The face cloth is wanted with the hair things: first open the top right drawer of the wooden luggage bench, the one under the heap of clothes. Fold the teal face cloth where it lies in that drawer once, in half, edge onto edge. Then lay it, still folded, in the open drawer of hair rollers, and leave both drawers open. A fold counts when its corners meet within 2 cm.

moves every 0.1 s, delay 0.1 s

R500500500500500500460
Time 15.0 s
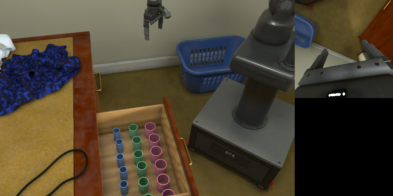C547 R510700544501600500444500417110e567560530

R496500496498502501460
R491501490496504503460
R484502483493506506500
R477503478491509508500
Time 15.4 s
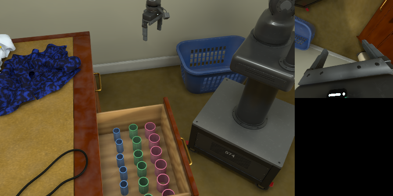C547 R507701541498600496441495420109e567560530

R473503474489511509460
R472503473488511509460
R473502473488511510460
R473502473489511510460
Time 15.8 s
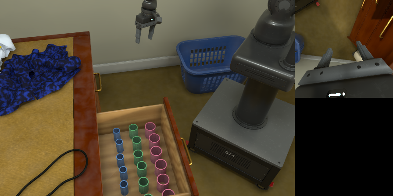C547 R498702531486598483432478430078e566563537

R472502473489511510460
R471502473488511510500
R472502473488511510500
R472502473488511510500
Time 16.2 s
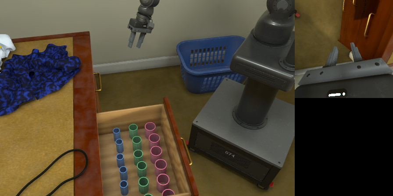C547 R484703518467589470426456450037e564569546

R473502474488511510500
R475503477488511510500
R477503479489510510500
R478504482489511510500
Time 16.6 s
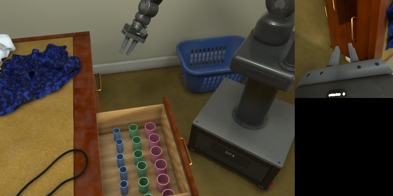C547 R473704508450578463426439471029e562581560

R476508481490509508500
R472515478494506506500
R470524475497502503500
R471532478
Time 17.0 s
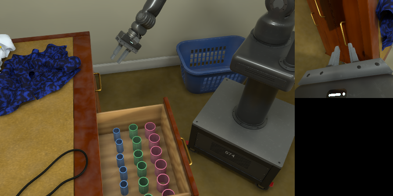C547 R462709499439569461430430487029e559601571

R476532484
R483526489
R491516493
R497507497
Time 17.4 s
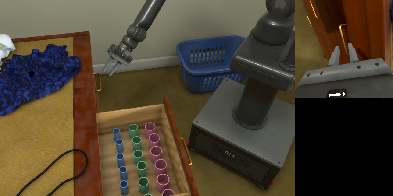C547 R453721492439568460430430487029e550614564

hold
hold
R494506497
R488513494
R485517491
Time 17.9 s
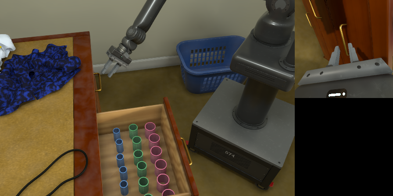C547 R452723492439568460430429487029e549617563

R484517492501501501500
R486516492
R488513494
R492507497
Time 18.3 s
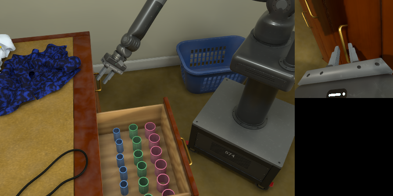C547 R446730488438568461431429487029e544625556

hold
R500500500
R501500500500500500471
hold
hold
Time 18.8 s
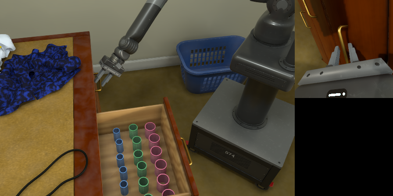C547 R444732487438568461431429487029e543627554

hold
hold
hold
hold
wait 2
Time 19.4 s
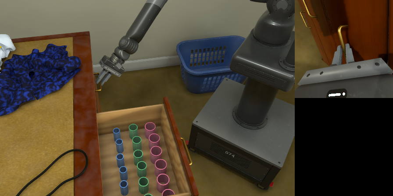C547 R444732487438568461431429487010e543627555

hold
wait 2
R512501502
R524501504
R536501506
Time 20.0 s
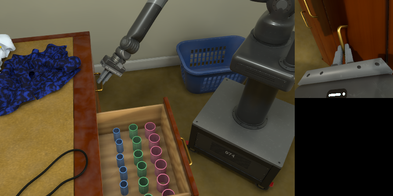C547 R447732488438568461431429487010e544627556

R543501507
R547501508
R548501508
R547502508
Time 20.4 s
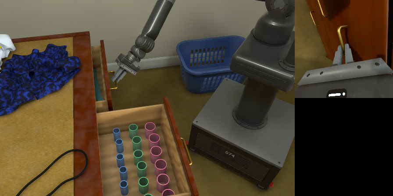C547 R464732491437568462431428486010e552627570

R547502508
R547502508
R548502508
R548502508
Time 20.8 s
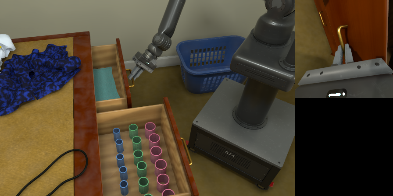C547 R484732495437568462431428486010e562629583

R548502508
R548502508e530509525
R548502508
R548502507
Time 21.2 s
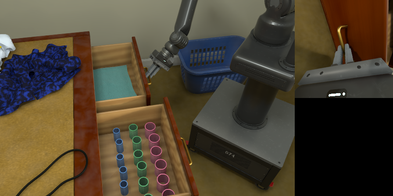C547 R502732498437568462432428486010e574631593

R547502507
R547502507
R546502507
R538502505
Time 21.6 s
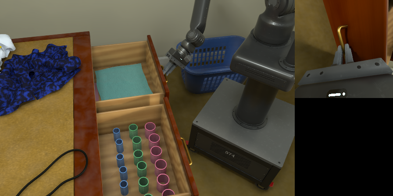C547 R524731502437567462432428486010e587634602

R527502503
R514502501
hold
hold
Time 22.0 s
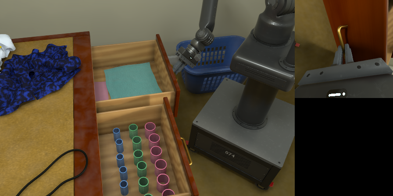C547 R533731504437567462432428486010e596636606

R500500500500500500500
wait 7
R500500500500500500514
hold
hold
hold
hold
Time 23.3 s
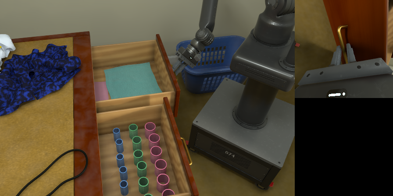C547 R533731504437567462432428486023e596636606

R505495502499500499500
R514489506498499497508
R515483509498499493500
R509478507499498488500
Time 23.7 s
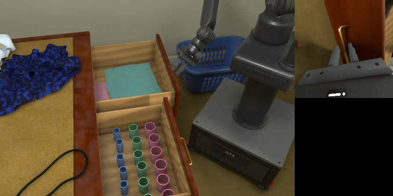C547 R534730504438568461431429487028e598633607

R503474505500498484500
R500471503500498482500
R498470503500498482500
R497470503500497481500
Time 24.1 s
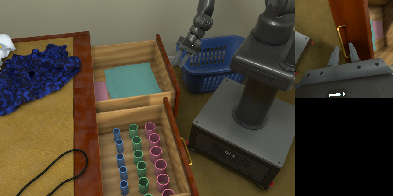C547 R538719508455579459417446486032e592602598

R495471501500497481500
R490472499500498482500
R478474495502499484500e475445408
R465477491505500487500e475465415
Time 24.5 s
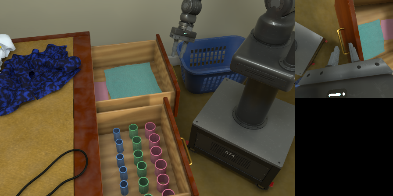C547 R536707508479588458406469483032e582567567

R457482487507500488500e474482425
R454486485508501489500e474495434
R453489482506501490500e474505447
R453492479502500492500
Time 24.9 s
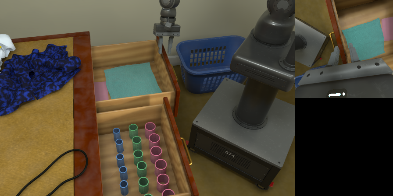C547 R519699503496594466402489481032e572557535

R454495476500500494500
R455496474499500496500
R462497476498500497500
R471499483498500497500
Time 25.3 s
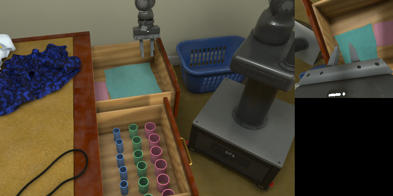C547 R500696493505594467402499481032e561564522

R482499490
R492499495
hold
hold
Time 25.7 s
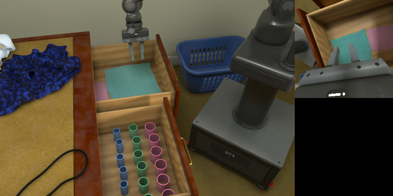C547 R491696488508594466402501481032e556569519

hold
R493509497503499501500
R485519492506499502500
R478529487508498502500
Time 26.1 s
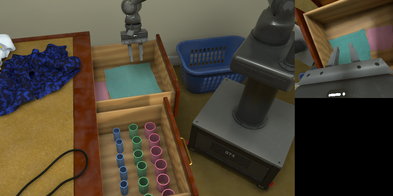C547 R489699487507595468402501480032e556570518

R472535486510498503500
R468539483512497503500
R468539483512497504500
R468539484512497504500
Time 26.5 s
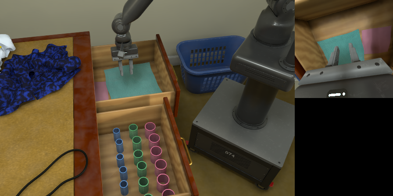C547 R477714480505598483403501477032e547583505

R469539485512498504500
R476536487510498503500
R484533492507499502500
R490532496504499502500
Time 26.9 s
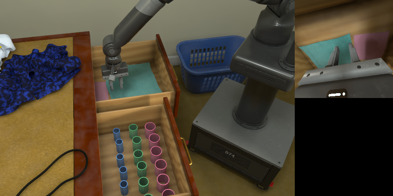C547 R466730474501600498404501474032e540602489

R495532497
R498528500
R500523500
R500514500
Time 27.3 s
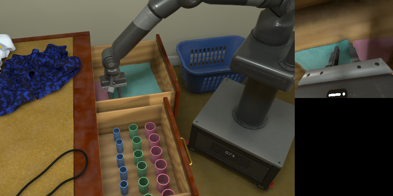C547 R464743474500600500404500473032e538615486

hold
hold
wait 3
R500501500
R500502500
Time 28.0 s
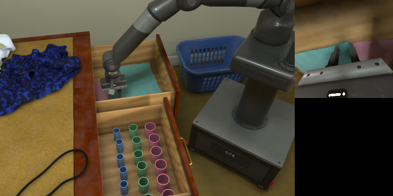C547 R464745473500600500404500473032e537617486

R500503500
R500503500
R500503500
R500503500
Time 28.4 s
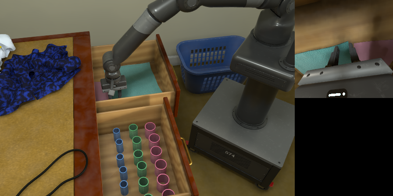C547 R464746473500600500404500473032e537619486

R500503500
R500504500
hold
hold
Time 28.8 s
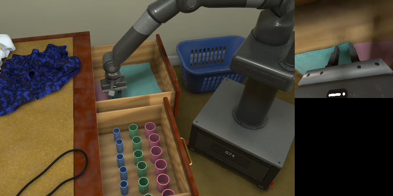C547 R464747473500600500404500473032e537619486

R500503500500500500490
R500503500500500500490
R500503500499500500490
hold
hold
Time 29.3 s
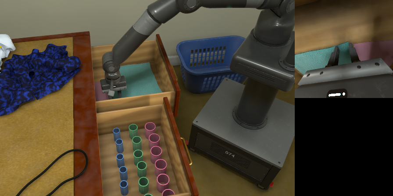C547 R464747473500600500404500473032e537620486

R501503500500500501490
R501503500500500501490
R501503500500500500490
R501503500500500500490
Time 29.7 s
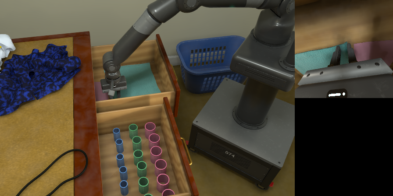C547 R464747473499600500404499473022e537619486

R501504500500500500491
R501503501500500499494
hold
hold
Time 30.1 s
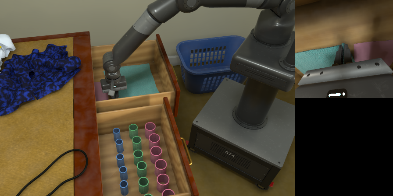C547 R464747473500600500404500473005e537619486

hold
hold
hold
hold
R501504500
hold
R501503501
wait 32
R507492502
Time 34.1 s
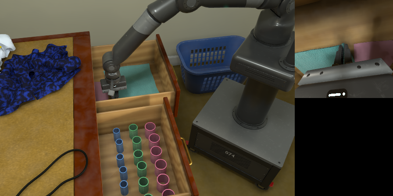C547 R464747473500600499404500473005e537619486

R515483503501500499500
R521475504500500498500
R526472505500500497500
R529472507499501495500
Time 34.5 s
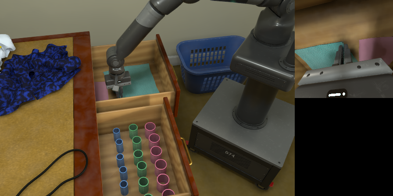C547 R471739475502600500404502473005e539610486

R533476506499501494500
R536486508499500493500
R538496508499500492500
R537507509499500492500
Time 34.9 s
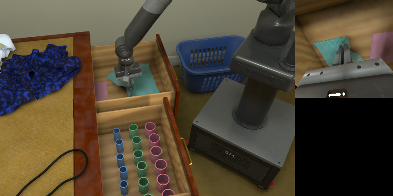C547 R485731478510599498404509474005e543596489

R534513507499500493500
R528516505499501495500
R523516504
R519514504
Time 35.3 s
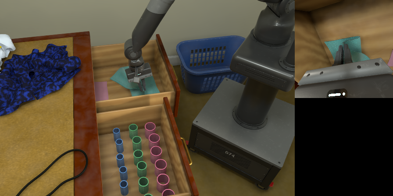C547 R498737481518598497405517474005e543594492

R516512504500500499500
R510507502
hold
hold
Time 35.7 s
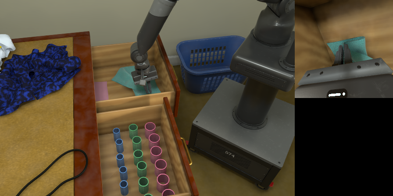C547 R504741482519598497405517474005e542595492

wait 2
R507500499
R513500498
R511500498
hold
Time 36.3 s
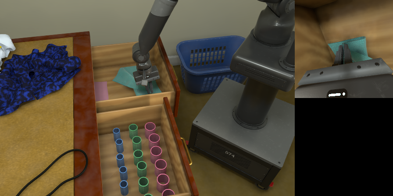C547 R507741482519598497405517474005e543594492

hold
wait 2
R504499501
R508499502500500500527
R506500501
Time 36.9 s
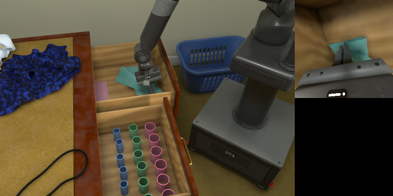C547 R508741482519598497405517474005e543594492

R502500500
hold
hold
hold
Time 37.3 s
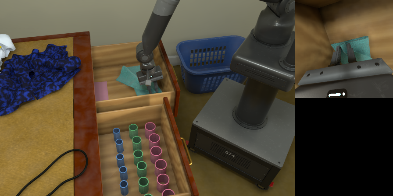C547 R510741482519598497405517474025e543593492

R500498500
R499490501
R498479501500500500512
R493468502
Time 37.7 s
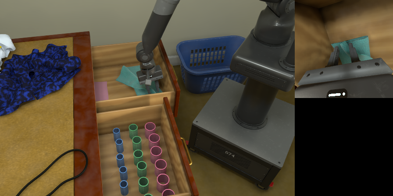C547 R510740482519598497405517474032e544592492

R486462504499500500500
R474466507496501502500
R464473509493502503500
R458478510492502503500
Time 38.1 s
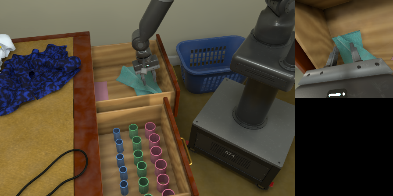C547 R503725484517598494405515475043e548583496

R457479510493502504500
R457480511493502504500
R457480511493502504500
R458480510493502503500
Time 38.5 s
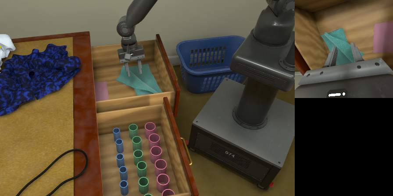C547 R485716488512598483403508476044e546584506

R461481509494502503500
R470485508495501503500
R479490505496501503500
R489495503
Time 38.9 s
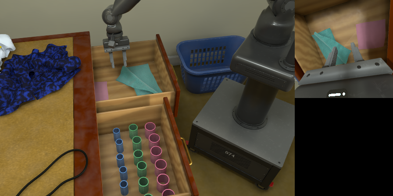C547 R469708491507596474402502478044e543589513

hold
hold
hold
R501508506503499501500
R501518514506498501500
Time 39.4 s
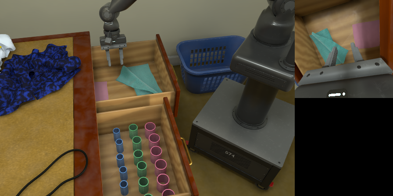C547 R466707492506596473402500479044e543590514

R502529522510497502500
R502535527512497503500
R502538529514496504500
R502538528514496503500
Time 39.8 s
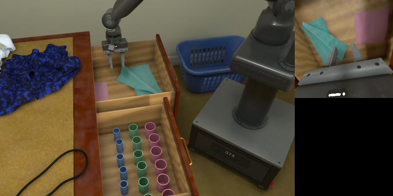C547 R467718500504599485403500475044e541594511

R502534519510497502500
R501530513505499502500
R501529506502499501500
R501529503
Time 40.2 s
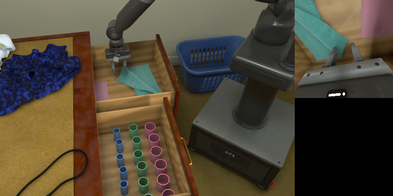C547 R467731509501600499404500471044e538602507

R500526501
R500520501
R500511500
R500504500
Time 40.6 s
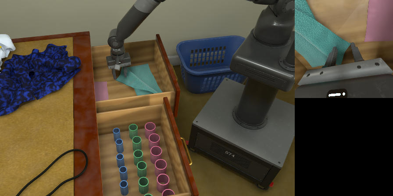C547 R467744510500600500405500470044e536611507

hold
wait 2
R500500500
R500502500
R500503500
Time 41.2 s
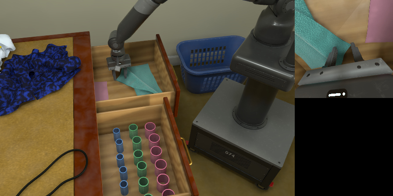C547 R467745510500600500405500470044e535612507

R500503500
R500503500
R500503500
R500503500
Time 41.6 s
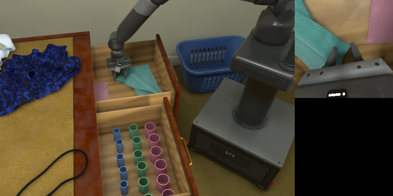C547 R467747510500600500405500470044e535613507

R500504500
hold
hold
R500503500500500501490
R500503500500500501490
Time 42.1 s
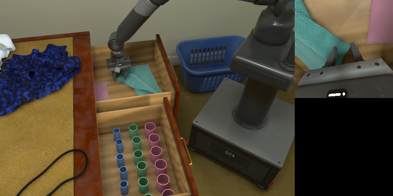C547 R467747510501600500405501470044e535614507

R500503500500500500490
R500502499500500500490
R500502499500500501490
R500503500500500501490
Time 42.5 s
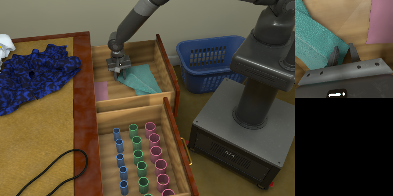C547 R467747510501600500405501470035e535614507

R500503500500500500490
R500503500500500500490
R500502500500500501490
R501502500500500501492
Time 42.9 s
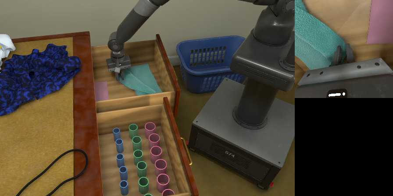C547 R467747510501600500405501470015e535614507

R501503500500500500492
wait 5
R500503500
hold
hold
hold
